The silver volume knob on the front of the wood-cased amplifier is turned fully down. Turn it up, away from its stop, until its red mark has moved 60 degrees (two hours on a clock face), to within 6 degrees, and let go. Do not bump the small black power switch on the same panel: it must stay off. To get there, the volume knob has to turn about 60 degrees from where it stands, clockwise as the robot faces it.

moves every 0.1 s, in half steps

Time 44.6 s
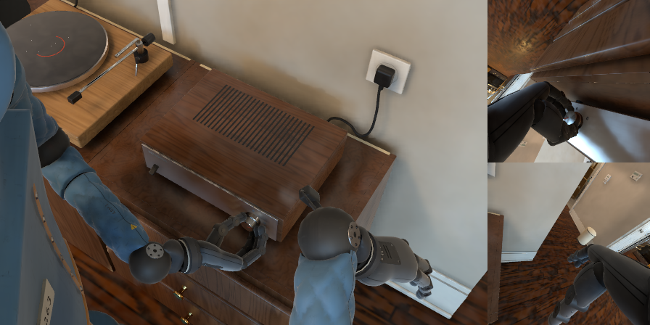C552 R547685336500600500598500520096t517487622i529606624m506607625r482607621e503647253 L498725383556501583437436544022t517472623i525432625m506435623r486437621e403688402

hold
Lt504476492
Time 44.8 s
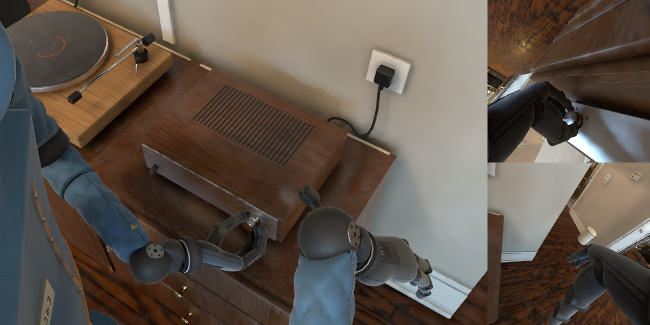C552 R547685336500600500598500520096t517487622i529606624m506607625r482607621e503647253 L498725383556501583437436543022t517472623i525432625m506435623r486437621e403688402

hold
Lt503482495i499513497m500504499
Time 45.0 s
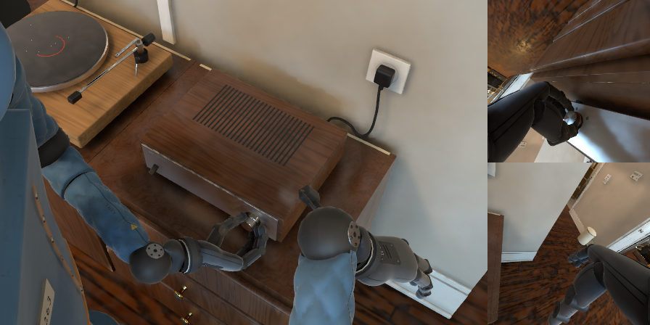C552 R547685336500600500598500520096t517487622i529606624m506607625r482607621e503647253 L498725383556501583437436543022t517472623i525432625m506435623r486437621e403688402

Lt501494499i500504499m500501500
Lt500501500i500499500m500499500r500499500
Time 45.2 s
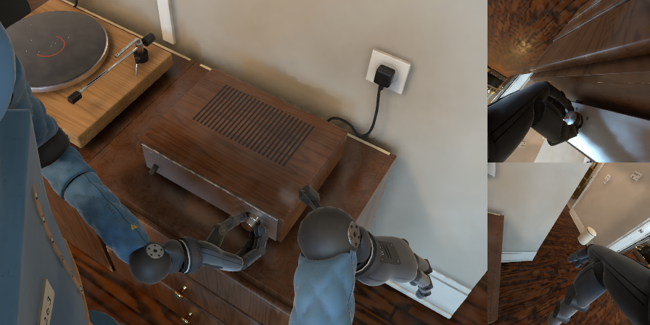C552 R547685336500600500598500520096t517487622i529606624m506607625r482607621e503647253 L498725382556501583437436544023t516473623i525431625m506435624r486437621e403688402

Lt500501500i500499500r500498500
Lt500502500i500498500m500498500r500497500
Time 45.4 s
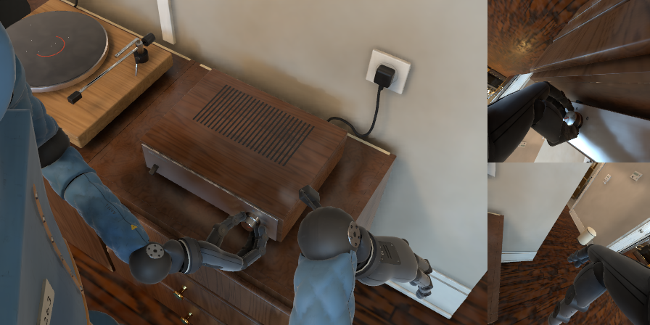C552 R547685336500600500598500520096t517487622i529606624m506607625r482607621e503647253 L498725382556501583436436543026t516474623i526430625m506434623r486436621e403688402

Lt500502500i500498500m500497500r500497500
Lt500507500i501495500m500493500r499493500
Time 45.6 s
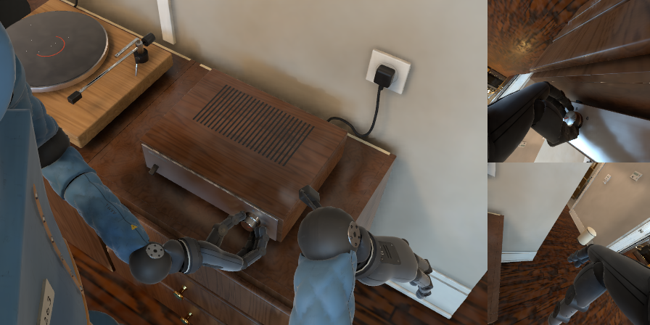C552 R547685336500600500598500520096t517487622i529606624m506607625r482607621e503647253 L498725383556501583436436543028t516475623i526429625m506433624r486434621e403688402

Lt500509500i501492500m500491501r499489500
Li500495500r499490500
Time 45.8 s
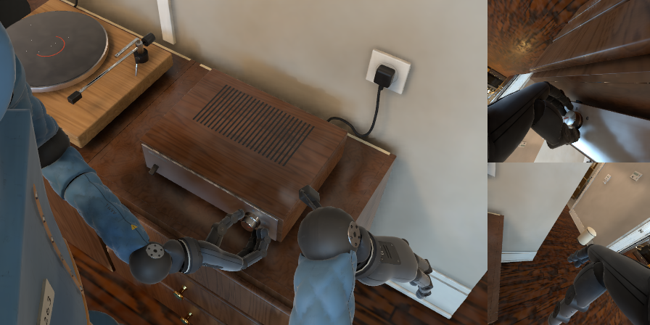C552 R547685336500600500598500520096t517487622i529606624m506607625r482607621e503647253 L498725383556501583436436543040t516481623i526424625m506426624r485427621e403688402

hold
Lm500498500
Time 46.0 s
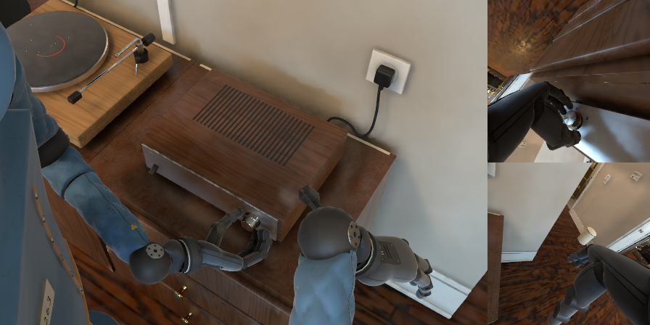C552 R547685336500600500598500520096t517487622i529606624m506607625r482607621e503647253 L498725383556501583436436543044t516484623i526423625m506424624r485423621e403688402

Lt501500500
L498498497t501502500i500499500m500497500r500498500
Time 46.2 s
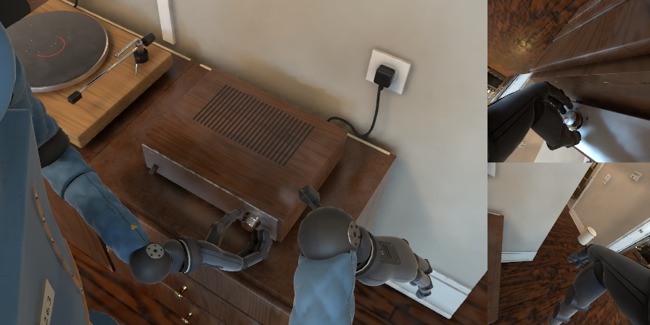C552 R547685336500600500598500520096t517487622i529606624m506607625r482607621e503647253 L498725383556501583436436543044t517484623i526423625m506423624r485423621e403688402

L491498486t500504500i500496500m500496500r500496500
L481498474t500502500i500498500m500497500r500498500
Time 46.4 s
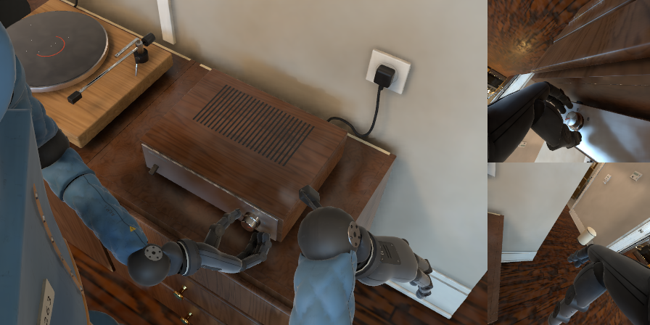C552 R547685336500600500598500520096t517487622i529606624m506607625r482607621e503647253 L498725382556501583436436543047t517485623i526422625m506421624r485421621e403688401

L468496457t500506500i501494500m500494500r499494500
L457490440502500499500t500502500i500498500m500498500r500498500
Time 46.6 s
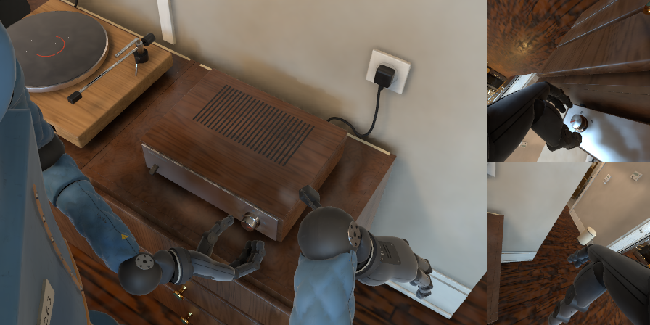C552 R547685336500600500598500520096t517487622i529606624m506607625r482607621e503647253 L494725377556501583437436543051t517487623i527420625m506419624r484419621e401688399

L450482425t500506500i501494500m500495500r499494500
L448476419e487510456
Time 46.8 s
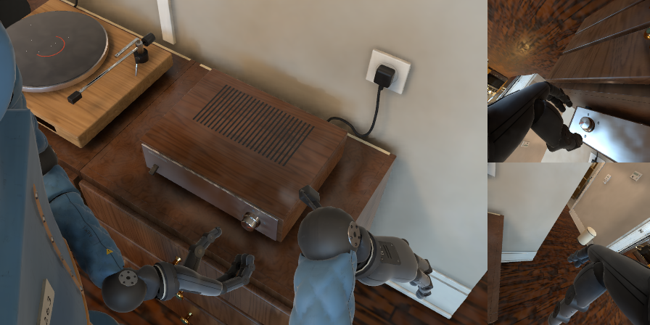C552 R547685336500600500598500520096t517487622i529606624m506607625r482607621e503647253 L488723367556500583436436543058t517490623i527416625m506416624r484416621e398689394

L454474427
L463476445i500499500
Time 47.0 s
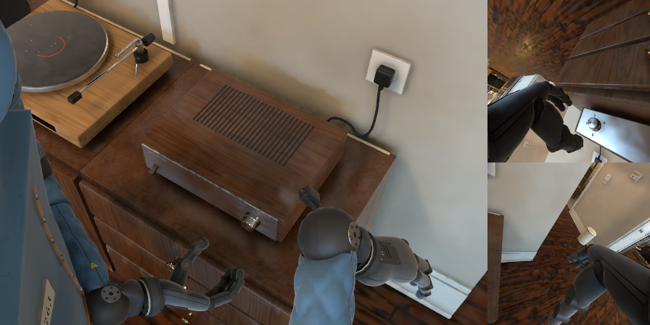C552 R547685336500600500598500520096t517487622i529606624m506607625r482607621e503647253 L483720360556500583436436543062t517492623i527414625m506414624r484414621e397690389

L481484470m500499500
L494494490
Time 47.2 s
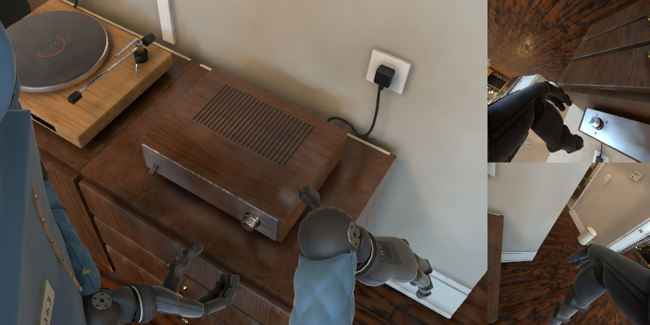C552 R547685336500600500598500520096t517487622i529606624m506607625r482607621e503647253 L482719358556500583436436543062t517493623i527414625m506414624r484414621e395691387

hold
hold
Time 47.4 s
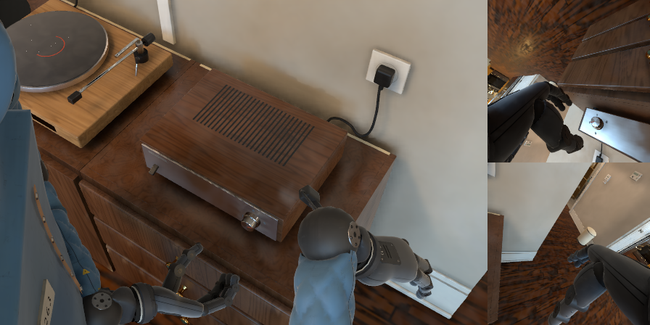C552 R547685336500600500598500520096t517487622i529606624m506607625r482607621e503647253 L481719358556500583436436543063t517493623i527414625m506414624r484414621e395691387

hold
hold
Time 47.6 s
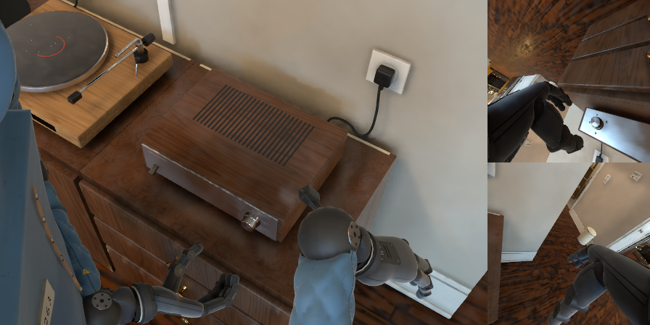C552 R547685336500600500598500520096t517487622i529606624m506607625r482607621e503647253 L481719358556500583436436543063t517493623i527414625m506414624r484414621e395691387

hold
hold
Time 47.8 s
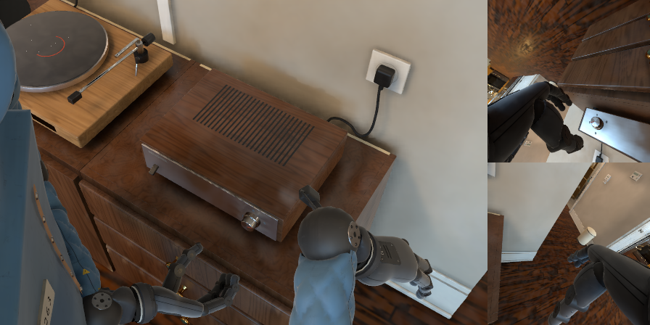C552 R547685336500600500598500520096t517487622i529606624m506607625r482607621e503647253 L481719358556500583436436543063t517493623i527414625m506414624r484414621e395691387

hold
hold
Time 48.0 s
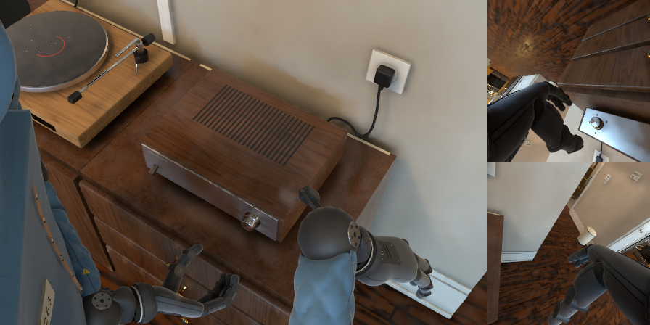C552 R547685336500600500598500520096t517487622i529606624m506607625r482607621e503647253 L481719358556500583436436543063t517493623i527414625m506414624r484414621e395691387

hold
hold
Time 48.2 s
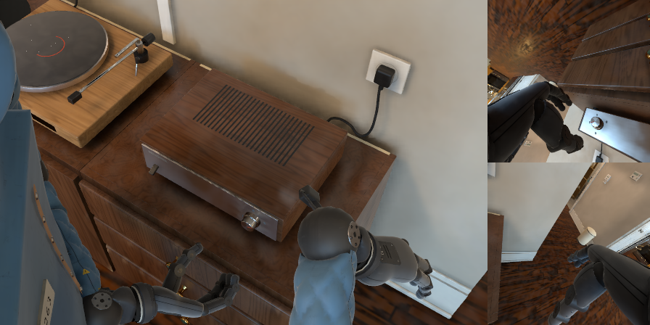C552 R547685336500600500598500520096t517487622i529606624m506607625r482607621e503647253 L481719358556500583436436543063t517493623i527414625m506414624r484414621e395691387

hold
hold
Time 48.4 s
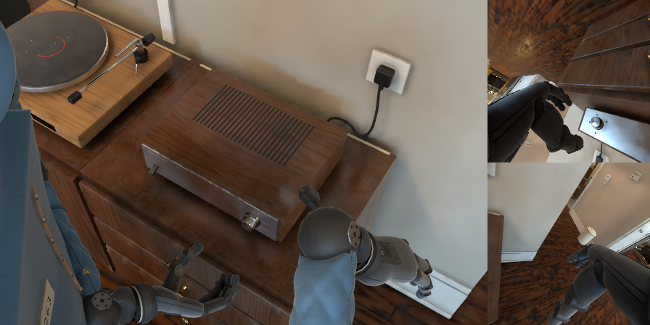C552 R547685336500600500598500520096t517487622i529606624m506607625r482607621e503647253 L482719358556500583436436543063t517493623i527414625m506414624r484414621e395691387

hold
hold
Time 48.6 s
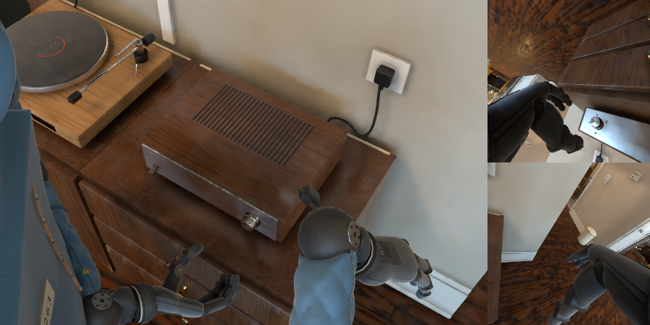C552 R547685336500600500598500520096t517487622i529606624m506607625r482607621e503647253 L482719358556500583436436543063t517493623i527414625m506414624r484414621e395691387

done
